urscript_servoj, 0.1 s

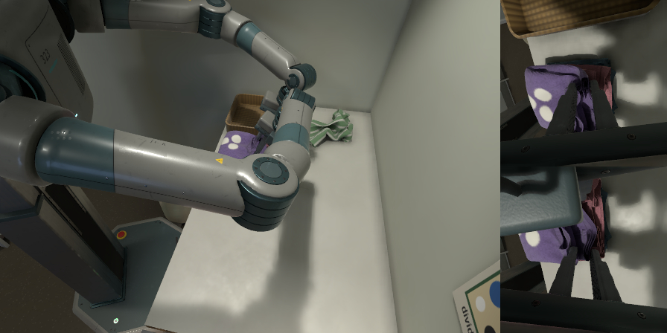R joints 75 23 -92 86 -81 75 -167, 569 -24 104, -28 27 -92, 66 -64 -39, 22. L joints 80 11 -99 68 97 -94 -58, 604 68 103, -34 16 -93, 84 -39 -38, 23. Torso joints 778. Base. Camera 387 -646 772, 15 66 -74, 97 -24 -1
servoj([1.3027, 0.4005, -1.6039, 1.4941, -1.4162, 1.3088, -2.9141]) # right
rq_move(211) # right
servoj([1.3910, 0.1850, -1.7362, 1.1788, 1.6856, -1.6469, -1.0094]) # left
rq_move(210) # left
set_torso([0.778])
set_base([0.000, 0.000, 0.0000])

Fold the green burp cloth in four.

servoj([1.3111, 0.3973, -1.6018, 1.4783, -1.4084, 1.3219, -2.9151]) # right
servoj([1.3948, 0.1743, -1.7330, 1.1568, 1.6853, -1.6515, -1.0199]) # left
set_base([0.000, 0.000, 0.0005])
